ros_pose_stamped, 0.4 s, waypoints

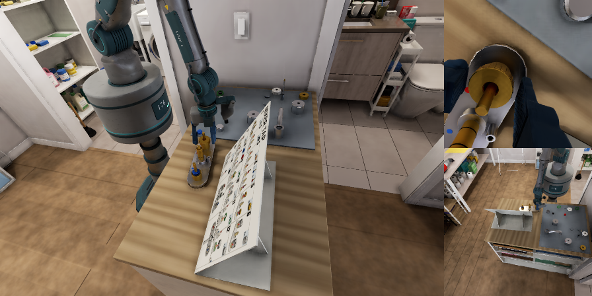R 456 -175 49, 0 -1 -100, 95 30 -1, 54. Base. Camera 694 -761 615, -23 68 -70, 97 24 -8
pose: {position: {x: 0.4559, y: -0.1747, z: 0.0491}, orientation: {x: -0.590, y: -0.807, z: 0.003, w: 0.000}}
gripper: {position: 0.0543}
base: {forward: 0.0000, left: 0.0000, turn_left: 0.000}

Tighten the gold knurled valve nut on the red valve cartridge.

pose: {position: {x: 0.4505, y: -0.1643, z: 0.0496}, orientation: {x: -0.395, y: -0.919, z: 0.003, w: 0.000}}
